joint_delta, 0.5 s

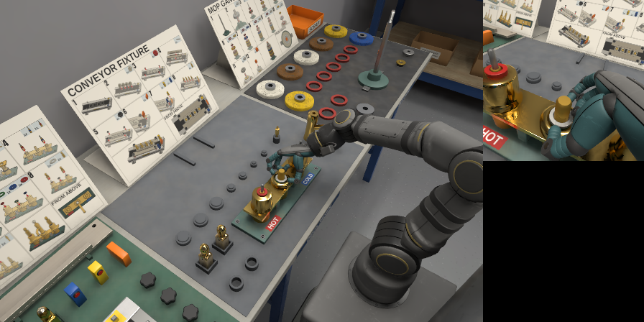R joints -7 -20 -36 134 46 52 -45, 369 -14 72, -2 60 -80, 100 4 0, 22, tips 13 15 91, 14 64 92, 5 36 62. Torso joints 353. Base. Camera 85 541 779, 41 -56 -72, -81 -59 -1

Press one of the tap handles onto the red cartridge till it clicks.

R555433646451327481663501t500500500i500500500m500500500 B500500500
